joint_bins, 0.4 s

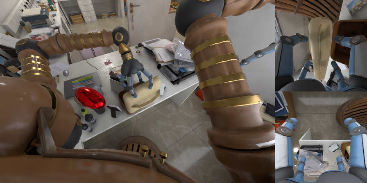R joints -34 111 70 108 64 101 9, 551 -432 475, 0 0 -100, 0 100 0, 195, tips 0 -110 179, 109 0 179, 0 109 179, -109 0 179. L joints 59 90 -83 131 121 -78 -14, 428 114 295, -32 -40 -86, -16 91 -37, 124, tips 0 72 179, 72 0 179, 0 -72 179, -72 0 179. Torso joints 263. Camera 105 23 746, 54 16 -82, 28 -96 0

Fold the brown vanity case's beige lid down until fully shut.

128 129 128 127 127 128 128 255 128 128 128 128 128 128 128 128 128 128 128 128 145 102 119 86 147 103 76 163 128 128 128 128 128 128 128 128 128 128 128 128 126
